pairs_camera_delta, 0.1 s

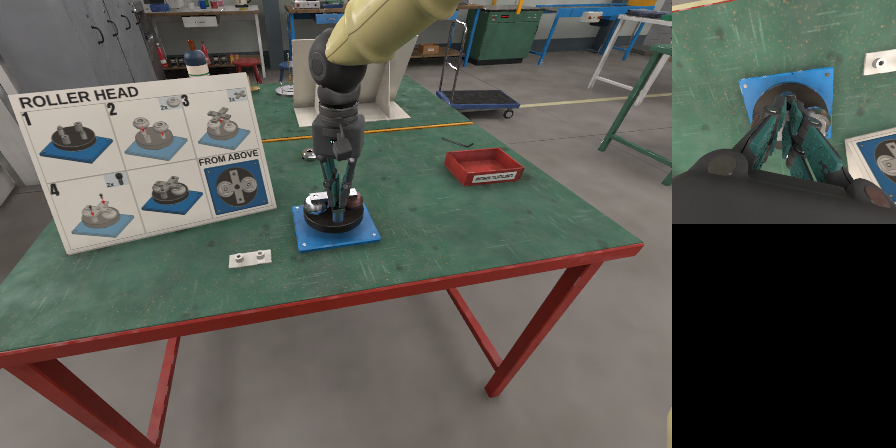R 7 -60 606, 1 77 64, -98 -13 18, 8. Camera 1264, 0 -77 -64

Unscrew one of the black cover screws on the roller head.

position x=-8 y=+1 z=+0 rotation rx=+0.0 ry=-22.6 rz=-17.4 grip=-8
